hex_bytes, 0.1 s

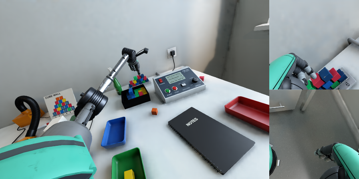R 240 601 -339, -24 94 -23, 67 33 66, 96, tips 15 -12 123, 21 106 124, 4 106 125, -13 107 122, -28 104 102. L -36 254 700, 5 99 12, 4 12 -99, 20, tips 15 -22 124, 15 -71 125, 6 -43 74, -10 -40 66, -21 -39 59. Base. Head 48 15. Camera 1118, -14 48 87, 96 28 0

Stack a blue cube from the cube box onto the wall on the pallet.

8008008008008008000008008008008008008008008008008008008008008008007B98B87E87F57CE8E0CAD800800800800800800800800800800800800800800800800800800800800
